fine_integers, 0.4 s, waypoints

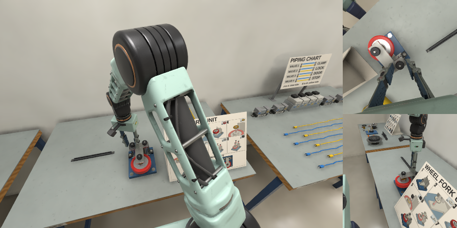R 476 212 132, 0 0 -100, 37 93 0, 42. Base. Camera 2 116 716, 73 -17 -66, -23 -97 0
47643,21153,13220,5847,30852,48,4209,0,0,0

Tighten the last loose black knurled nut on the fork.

47655,21197,13274,-9157,30036,18,4212,-6,10,0
